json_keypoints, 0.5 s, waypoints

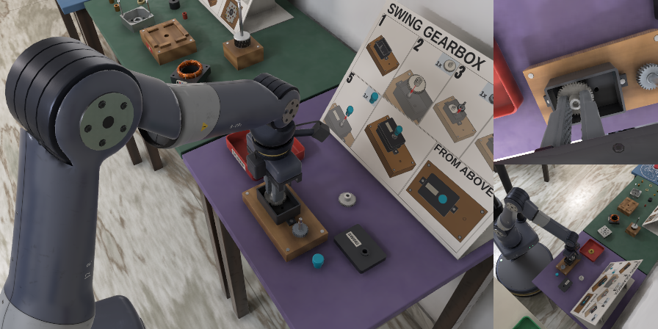R 467 244 878, 0 0 -100, 20 -98 0, 13. Camera 296 -266 1564, 15 65 -75, 95 -30 -7
{"arm": {"points": [466.7, 243.1, 998.1, 463.6, 259.8, 878.2, 470.0, 227.7, 878.0]}}

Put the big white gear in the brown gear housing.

{"arm": {"points": [466.3, 243.8, 994.4, 464.5, 254.1, 874.5, 468.4, 234.5, 874.4]}}
